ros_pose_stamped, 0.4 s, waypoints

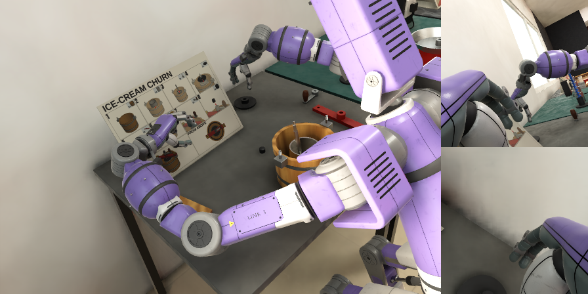R 771 -124 872, 0 0 -100, 100 0 0, 62, tips 15 9 124, 23 85 126, 6 85 125, -10 40 66. L 579 251 942, 4 -74 -67, -36 61 -70, 37, tips 15 -21 124, 24 -72 125, 6 -72 125, -10 -40 66. Base. Camera -213 678 1557, 66 -44 -61, -64 -76 -14
right_pose: {position: {x: 0.7706, y: -0.1241, z: 0.8719}, orientation: {x: 0.707, y: 0.707, z: 0.000, w: 0.000}}
right_gripper: {position: 0.0617}
right_thumb: {thumb_x: 0.0150, thumb_y: 0.0085, thumb_z: 0.1244}
right_index: {index_x: 0.0235, index_y: 0.0853, index_z: 0.1255}
right_middle: {middle_x: 0.0063, middle_y: 0.0852, middle_z: 0.1253}
right_ring: {ring_x: -0.0103, ring_y: 0.0400, ring_z: 0.0664}
left_pose: {position: {x: 0.5791, y: 0.2507, z: 0.9421}, orientation: {x: 0.173, y: -0.897, z: 0.404, w: 0.057}}
left_gripper: {position: 0.0368}
left_thumb: {thumb_x: 0.0149, thumb_y: -0.0207, thumb_z: 0.1242}
left_index: {index_x: 0.0241, index_y: -0.0725, index_z: 0.1250}
left_middle: {middle_x: 0.0063, middle_y: -0.0724, middle_z: 0.1252}
left_ring: {ring_x: -0.0099, ring_y: -0.0401, ring_z: 0.0659}
base: {forward: 0.0000, left: 0.0000, turn_left: 0.000}

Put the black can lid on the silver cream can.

right_pose: {position: {x: 0.7676, y: -0.1230, z: 0.8513}, orientation: {x: 0.707, y: 0.707, z: 0.000, w: 0.000}}
right_gripper: {position: 0.0488}
right_thumb: {thumb_x: 0.0151, thumb_y: 0.0152, thumb_z: 0.1244}
right_index: {index_x: 0.0235, index_y: 0.0774, index_z: 0.1255}
right_middle: {middle_x: 0.0063, middle_y: 0.0776, middle_z: 0.1254}
right_ring: {ring_x: -0.0103, ring_y: 0.0400, ring_z: 0.0665}
left_pose: {position: {x: 0.5793, y: 0.2507, z: 0.9420}, orientation: {x: 0.173, y: -0.897, z: 0.404, w: 0.057}}
left_gripper: {position: 0.0369}
left_thumb: {thumb_x: 0.0147, thumb_y: -0.0205, thumb_z: 0.1242}
left_index: {index_x: 0.0240, index_y: -0.0724, index_z: 0.1249}
left_middle: {middle_x: 0.0066, middle_y: -0.0723, middle_z: 0.1252}
left_ring: {ring_x: -0.0101, ring_y: -0.0401, ring_z: 0.0656}
base: {forward: 0.0002, left: 0.0000, turn_left: 0.000}
